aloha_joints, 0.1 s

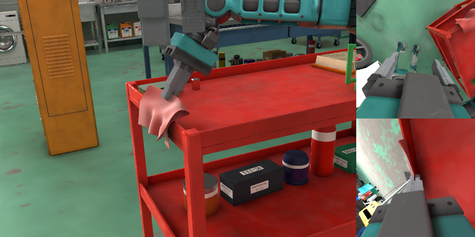R joints 58 63 -53 81 94 -66 55, 560 -358 874, 41 41 -82, -58 -57 -57, 2. L joints 114 0 -88 77 113 -97 79, 403 -74 1047, 0 0 -100, 0 -100 0, 94. Torso joints 123. Camera 215 338 1094, 40 -85 -33, -91 -40 -7
[1.985, 0.007, -1.544, 1.352, 1.971, -1.685, 1.376, 1.00, 1.017, 1.101, -0.926, 1.418, 1.649, -1.155, 0.962, 0.02, 0.123]

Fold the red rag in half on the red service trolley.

[1.985, 0.007, -1.544, 1.352, 1.971, -1.685, 1.376, 1.00, 1.017, 1.100, -0.926, 1.418, 1.649, -1.155, 0.962, 0.00, 0.123]
